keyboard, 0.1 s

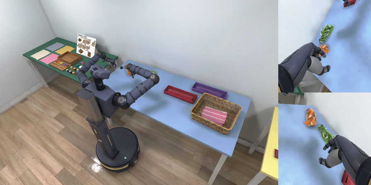R -176 1135 1474, 0 100 2, 23 -2 97, 18, tips 15 23 124, 15 71 126, 7 43 74, -10 40 66, -21 39 60. L -426 1136 1668, 0 100 0, -97 0 -26, 18, tips 15 -24 124, 15 -70 125, 6 -43 74, -10 -40 66, -22 -40 59. Base. Camera 1336, -7 69 72, 99 10 0

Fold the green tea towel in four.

R> d11 f1 w8 e1 L> d10 f1 w11 q1
